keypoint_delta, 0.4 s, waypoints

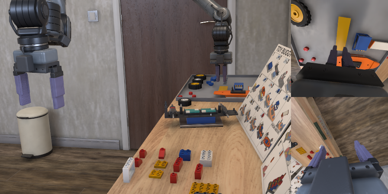R -258 223 859, 0 100 0, -89 0 46, 94. L 329 377 1692, 0 100 -1, 95 -1 -31, 19. Base. Camera 1207, -1 25 97, 100 5 0

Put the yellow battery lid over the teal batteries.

R500500500 L513508528499499502498499498 B500500500
